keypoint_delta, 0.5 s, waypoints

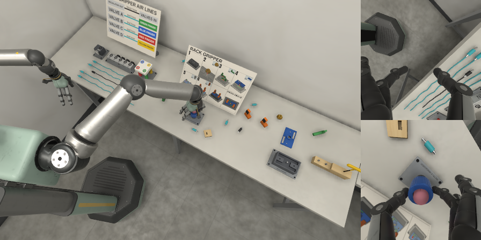R 42 1104 511, 1 100 1, -95 1 -31, 45, tips 0 -33 145, 23 77 145, 0 30 146, -23 79 145. L -720 1049 647, -1 100 -1, -8 1 100, 54, tips 0 36 145, 23 -102 129, 0 -35 146, -23 -102 129. Base. Camera 1178, -4 92 38, 100 4 0

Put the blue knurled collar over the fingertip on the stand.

R497502501471500441528499556t500514497i500500500m500479494r500500500 L500500500500500504501500495t500501500i500500500m500499500r500500500 B500500500
